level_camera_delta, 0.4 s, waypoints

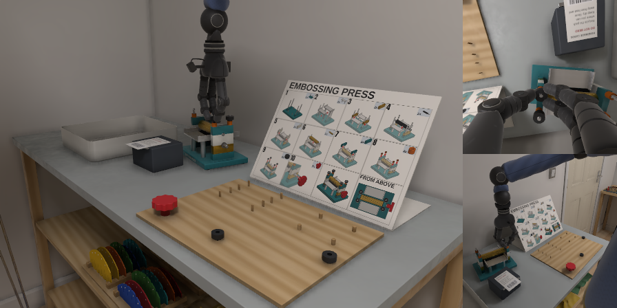R -49 227 1135, -1 100 0, -48 -1 88, 13, tips 0 -19 176, 15 16 178, -15 17 177. Base. Camera 389, 0 29 96, 100 0 0

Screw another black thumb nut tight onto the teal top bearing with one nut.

R499500501499588500487t500508497i500495498m500494498 B500500500
